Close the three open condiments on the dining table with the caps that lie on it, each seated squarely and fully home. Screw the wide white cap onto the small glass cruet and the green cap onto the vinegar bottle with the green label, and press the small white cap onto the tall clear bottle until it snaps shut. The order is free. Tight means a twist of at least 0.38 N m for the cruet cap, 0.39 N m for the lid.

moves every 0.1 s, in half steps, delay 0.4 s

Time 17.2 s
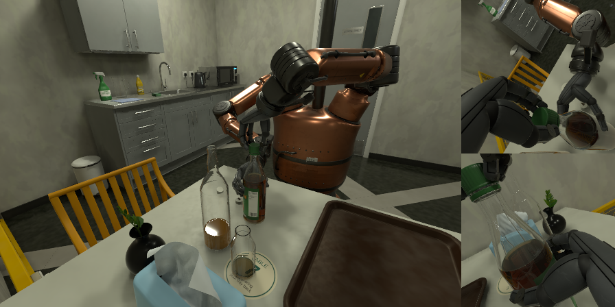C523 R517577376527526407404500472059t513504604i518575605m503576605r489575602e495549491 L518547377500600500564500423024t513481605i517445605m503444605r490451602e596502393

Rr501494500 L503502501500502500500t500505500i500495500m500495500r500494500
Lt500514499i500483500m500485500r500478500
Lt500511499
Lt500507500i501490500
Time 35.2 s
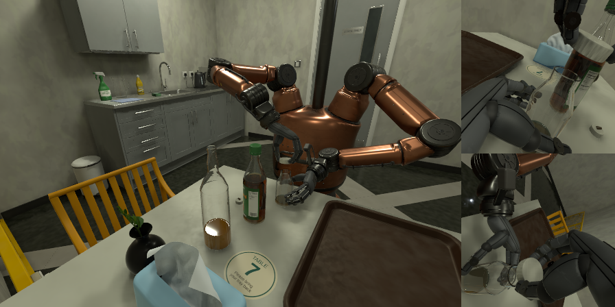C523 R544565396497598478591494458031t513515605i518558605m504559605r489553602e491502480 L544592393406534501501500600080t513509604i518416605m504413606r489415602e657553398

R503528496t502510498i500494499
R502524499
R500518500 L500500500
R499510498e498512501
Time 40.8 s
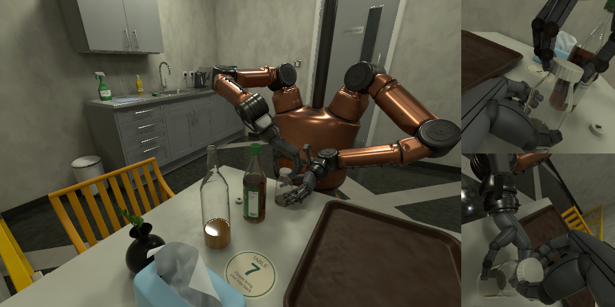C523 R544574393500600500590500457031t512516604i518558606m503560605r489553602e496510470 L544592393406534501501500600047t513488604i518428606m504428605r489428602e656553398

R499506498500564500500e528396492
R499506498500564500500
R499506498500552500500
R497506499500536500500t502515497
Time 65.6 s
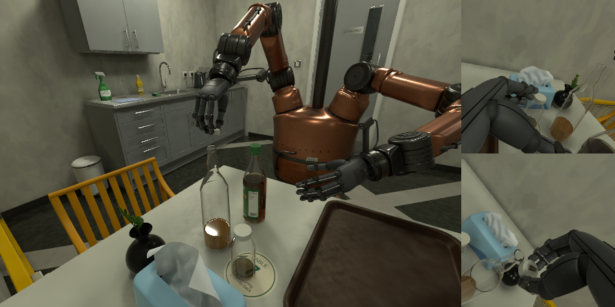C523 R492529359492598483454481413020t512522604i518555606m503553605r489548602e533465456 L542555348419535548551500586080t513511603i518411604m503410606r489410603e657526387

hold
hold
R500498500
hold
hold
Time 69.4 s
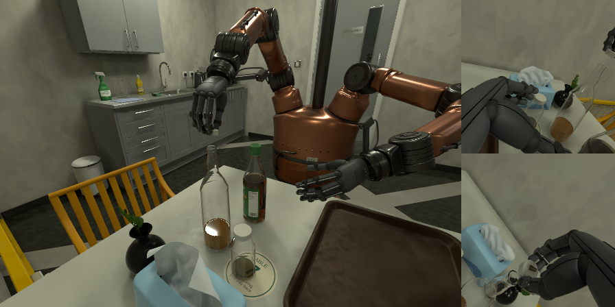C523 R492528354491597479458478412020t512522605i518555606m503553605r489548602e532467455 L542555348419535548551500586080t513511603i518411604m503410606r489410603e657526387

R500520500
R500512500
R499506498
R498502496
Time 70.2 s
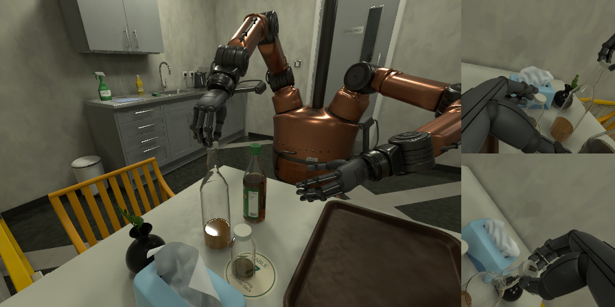C523 R491535355491597479458478412020t512522605i518555606m503553605r489548602e532469454 L542555348419535548551500586080t513511603i518411604m503410606r489410603e657526387

R497502495527500488500
R498504496526500489500
R500504500516500491500
R501504502
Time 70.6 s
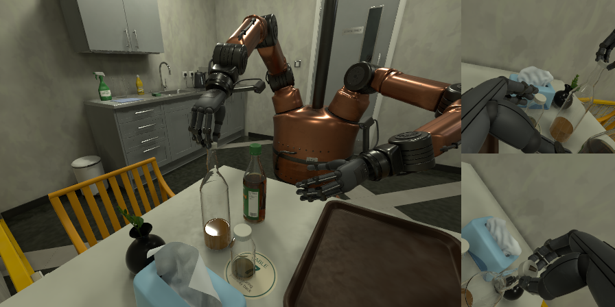C523 R491535354494599488457486411020t512522605i518555606m503553605r489548602e530474451 L542555348419535548551500586080t513511603i518411604m503410606r489410603e657526387

hold
R501500502
hold
hold
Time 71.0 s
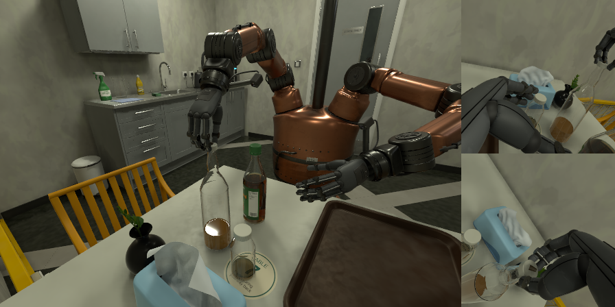C523 R491536354500600500457500410019t513522605i518555606m503553605r489548602e529483447 L542555348419535548551500586080t513511603i518411604m503410606r489410603e656526387

hold
hold
hold
hold
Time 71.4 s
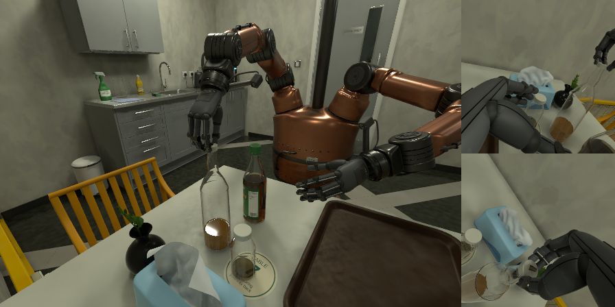C523 R491536354500600500457500410019t513522605i518555606m503553605r489548602e529483448 L542555348419535548551500586080t513511603i518411604m503410606r489410603e657526387

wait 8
Rt503515497i499488496
hold
hold
hold
hold
hold
hold
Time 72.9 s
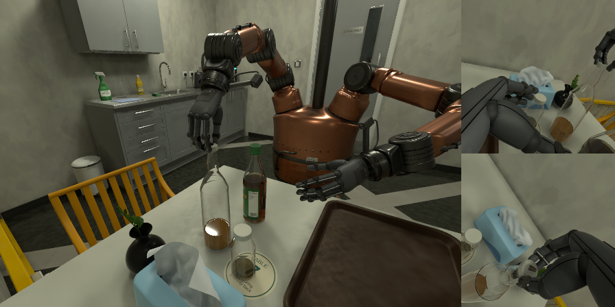C523 R491536354500600500457500410020t513522605i517555606m503553605r489548602e529483448 L542555348419535548551500586080t513511603i518411604m503410606r489410603e657526387

hold
hold
Rt501515495
hold
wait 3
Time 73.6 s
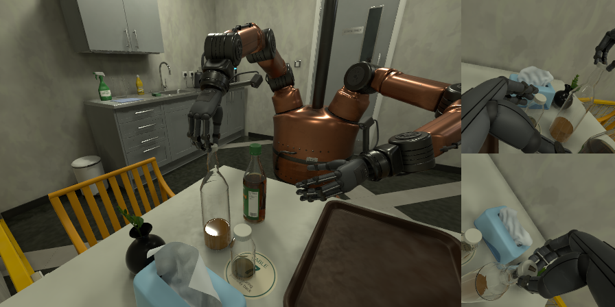C523 R491536354500600500457500410020t514522605i517555606m503553605r489548602e529483448 L542555348419535548551500586080t513511603i518411604m503410606r489410603e657526387

hold
Rt500514496
Rt500507499i500494499m500499500
Rt501500500i500501500m500501500
Rt501498500i500503500m500502500r500503500
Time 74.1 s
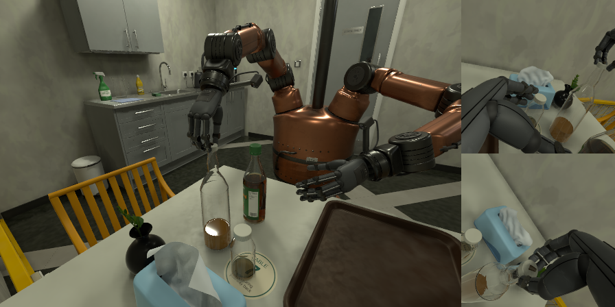C523 R491536354500600500457500410019t513522605i517555606m503553605r489548602e529483448 L542555348419535548551500586080t513511603i518411604m503410606r489410603e657526387

Rt501496500i500504500m500504500r500505500
Rt500490499i500511499m500509499r500514500
Rt499493500m500511500
Ri500506500m500508500r500509500
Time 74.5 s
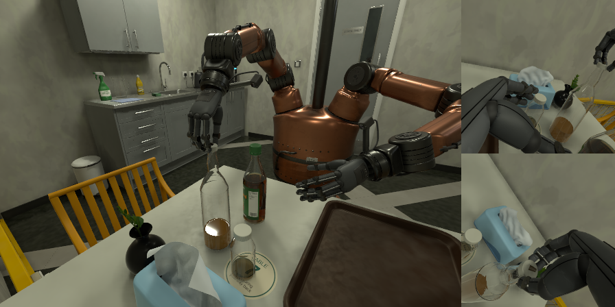C523 R491536354500600500457500410023t514520605i518557606m503554605r489548602e529483448 L542555348419535548551500586080t513511603i518411604m503410606r489410603e657526387

Ri500501500r500507500
Ri500499500
Rr500503500
R501492502t500501500
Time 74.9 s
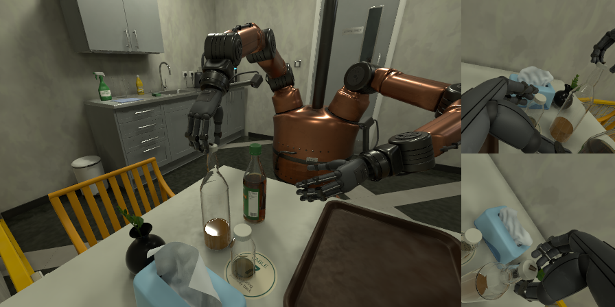C523 R491536354500600500457500410041t513513605i518567605m503565605r489562602e529483448 L542555348419535548551500586080t513511603i518411604m503410606r489410603e657526387

R501482502
R501474502
R503472501
R503480501
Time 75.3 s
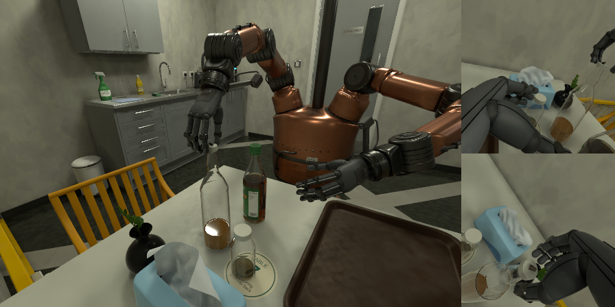C523 R491536354500600500457500410041t513512605i518566605m503566605r489566602e529482448 L542555348419535548551500586080t513511603i518411604m503410606r489410603e657526387

R501492502
hold
hold
hold
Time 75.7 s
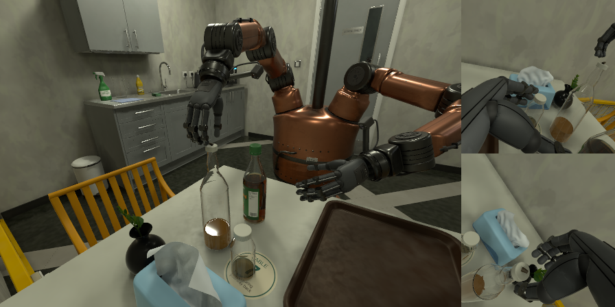C523 R491531354500600500457500410040t513513605i518566605m503566605r489566602e529481448 L542555348419535548551500586080t513511603i518411604m503410606r489410603e657526387

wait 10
Rt500502500i500499500m500499500r500499500
R500500500t500505500i500495500m500495500r500495500
R499500498t500505500
R499500498t500505500i500495500m500495500r500495500
Rt500505500i500495500m500495500r500495500
R500502500t500505500i500495500m500495500r500495500
R500504500t500505500i500495500m500495500r500495500
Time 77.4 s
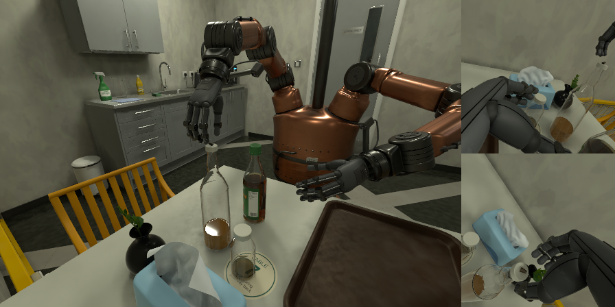C523 R491531354500600500457500410035t513516605i518563605m503563605r489563602e529482448 L542555348419535548551500586080t513511603i518411604m503410606r489410603e657526387

R498508501t500505500i500495500m500495500r500495500
R498508501t500505500i500495500m500495500r500495500
R500510500t499505500i500495500m500495500r500495500
R503510501t499505500i500495500m500495500r500495500
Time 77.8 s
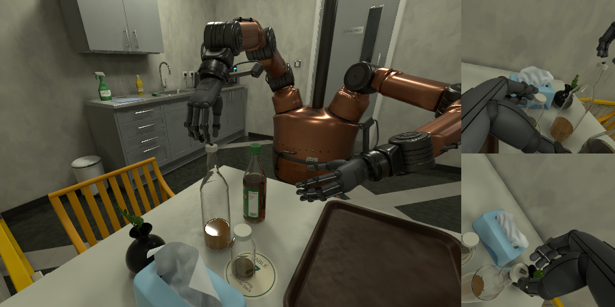C523 R491531354500600500457500410023t513521605i517557605m503557605r489557602e529482448 L542555348419535548551500586080t513511603i518411604m503410606r489410603e657526387

R501512502t500505500i500495500m500495500r500495500
R500512500t500506500i500494500m500495500r500494500
R500518500t500501500i500494500m500495500r500494500
R500524500t500501499i500492499m500495500r500495500
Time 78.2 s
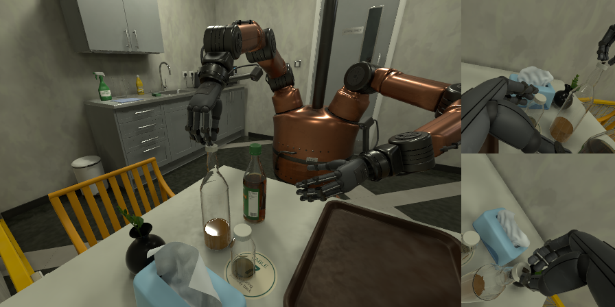C523 R491534354500600500457500410011t513527605i517551605m503551605r489551602e529483448 L542555348419535548551500586080t513511603i518411604m503410606r489410603e657526387

Rt501509497i500496498m500500499r500496500
Rt501515496i500494497m500499499
Rt502520493i499492495m500499498
R501524502i499491496
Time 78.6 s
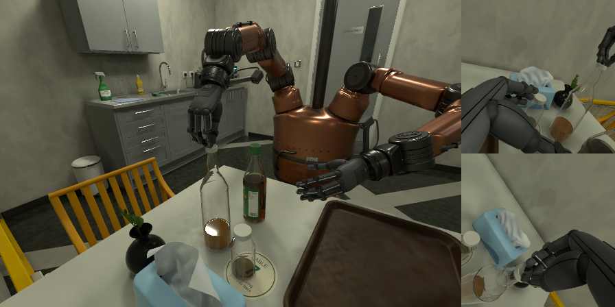C523 R491534353500600499457499410005t512528606i518547606m503545605r489544603e529483448 L542555348419535548551500586080t513511603i518411604m503410606r489410603e657526387

hold
R498522501
hold
hold
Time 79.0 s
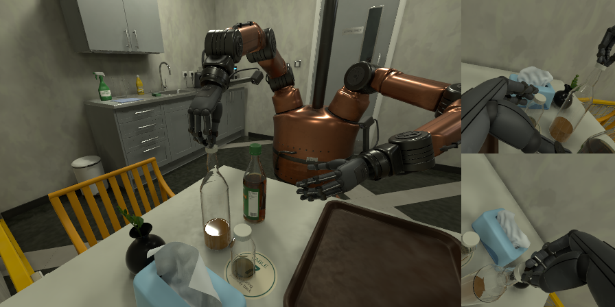C523 R491534353500600498457499410001t512530605i517545605m503543604r489541603e529483448 L543555349419534548551500586080t513511603i518411604m503410606r489410603e657526387

hold
hold
hold
hold
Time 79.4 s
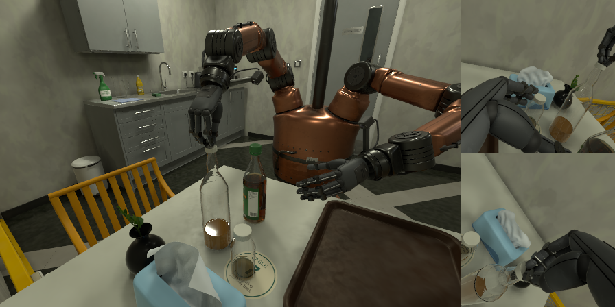C523 R491534353500600499457499410000t511531605i517545604m503543603r489541602e529483448 L543555349419534548551500586080t513511603i518411604m503410606r489410603e656526387

hold
hold
hold
hold
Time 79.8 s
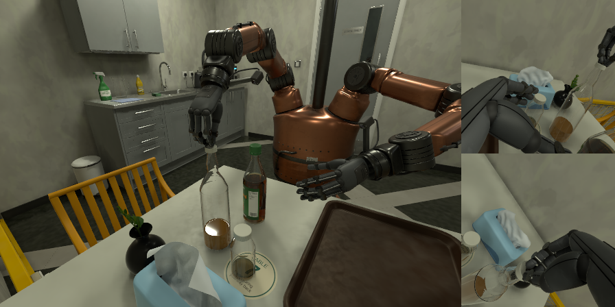C523 R491534353500600499457499410000t511531605i517545604m503543603r489541602e529483448 L543555348419534548551500586080t513511603i518411604m503410606r489410603e657526387

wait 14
R498516501
R498508501
R498500501
R499490503
R499476503
R501470502t501506498i500496499m500500501r500501500
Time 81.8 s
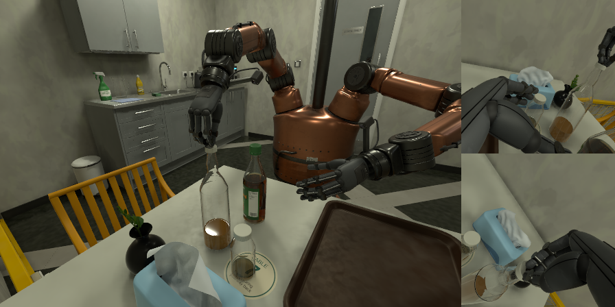C523 R491534354500600499457499410000t511531605i517545605m503543603r489541602e529483448 L542555348419534548551500586080t513511603i518411604m503410606r489410603e657526387

R502478499t502507498
Rt501499502i500498501m500498501
Rt501500500i500499499m501500500
Rt501507497i499494497m501498499
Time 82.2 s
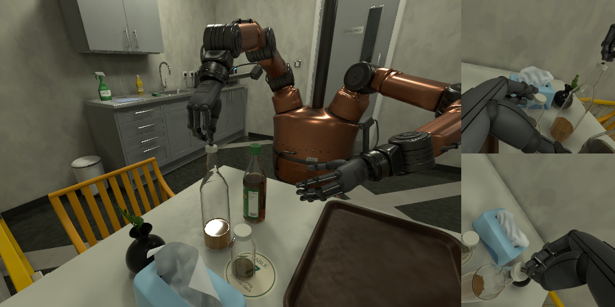C523 R491530354500600500457500410000t512538602i517544604m503544604r489541602e529482448 L542555348419535548551500586080t513511603i518411604m503410606r489410603e656526387

R499498503t502513494i499491496m501496498
Rt502513495i499492497m500496499
Rt502511496
hold
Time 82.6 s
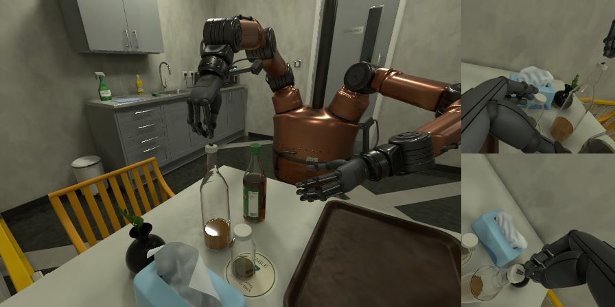C523 R491529354500600500457500410000t512537603i518543605m504543604r489542603e529482448 L542555348419535548551500586080t513511603i518411604m503410606r489410603e657526387

Ri500492497
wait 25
R501498502
R501490511t502504498i499498499m500502500r500505501
R501482522t501481504i501519504m499522504r499521504
R500472546t500459502i501536502m499537503r499539502
R498470569t501456500i500540498m500538500r500539498
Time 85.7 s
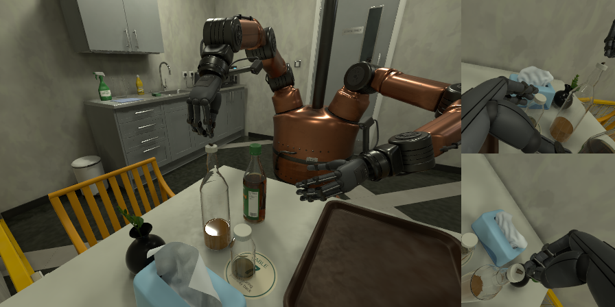C523 R491529354500600500457500410000t512539603i518543605m503542605r489542603e529482448 L542555348419535548551500586080t513511603i518411604m503410606r489410603e657526387

R496472598t500467497i499527496r501526496e490402587
R493478617i499514497m501514497r501513497e489406601
R492484625
R494488624i500504499
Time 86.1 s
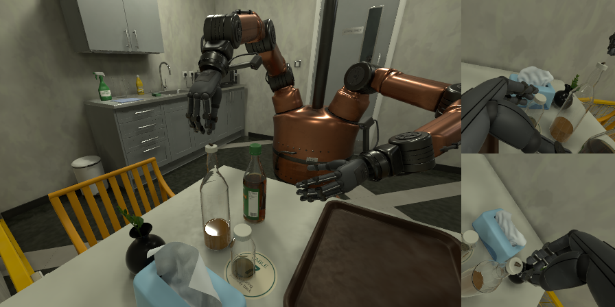C523 R491525361500600500457500410043t512513607i519568609m502569609r488571606e529468456 L542555348419534548551500586080t513511603i518411604m503410606r489410603e656526387

R495492618
R496492607
R495492580
R496494552
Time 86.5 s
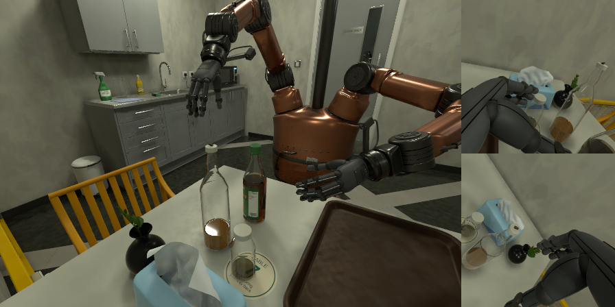C523 R489521385500600499457499410081t512490603i518588605m503589606r489590603e527450478 L542555348419534548551500586080t513511603i518411604m503410606r489410603e657526387

R499496523
hold
hold
R500500500
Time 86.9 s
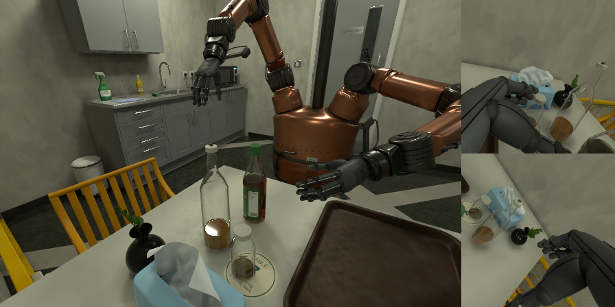C523 R488519405500600499457499410081t512490603i518588605m503589606r489590603e528443493 L542555348419534548551500586080t513511603i518411604m503410606r489410603e657526387

hold
hold
hold
hold
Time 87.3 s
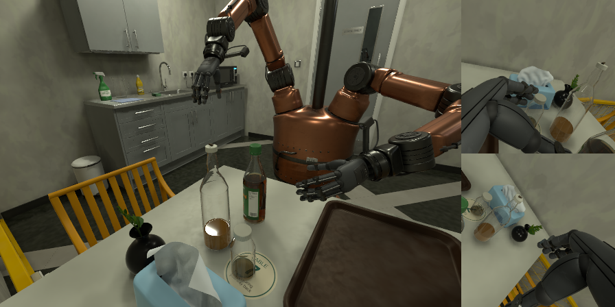C523 R488519407500600500457500410081t512490603i518588605m503589606r489590603e528443494 L542555348419535548551500586080t513511603i518411604m503410606r489410603e657526387

hold
hold
hold
hold
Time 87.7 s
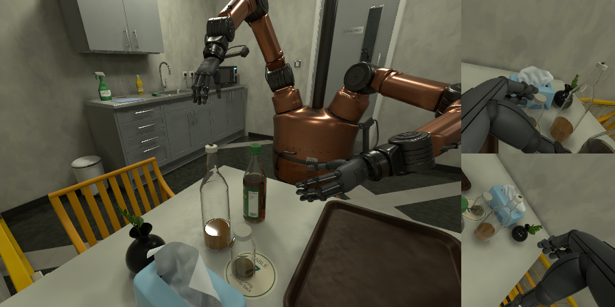C523 R488519407500600500457500410081t512490603i518588605m503589606r489590603e528443494 L542555348419535548551500586080t513511603i518411604m503410606r489410603e657526387

hold
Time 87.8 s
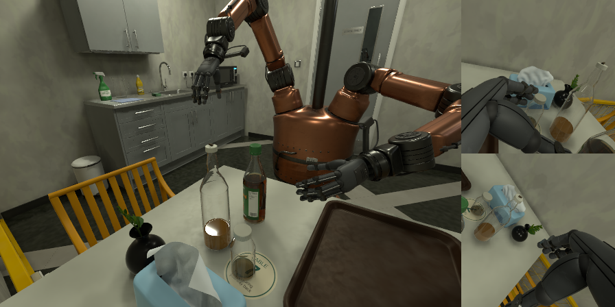C523 R488519407500600500457500410081t512490603i518588605m503589606r489590603e528443494 L542555348419535548551500586080t513511603i518411604m503410606r489410603e657526387

hold
hold
hold
hold
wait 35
done
